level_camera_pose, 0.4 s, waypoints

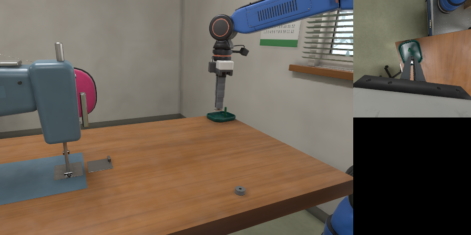R 163 241 920, 0 100 0, 9 0 -100, 9. Camera 299, 1 30 95, 100 -2 0
R541560480500600500509500400009

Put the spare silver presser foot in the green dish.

R541568480500600500509500400024
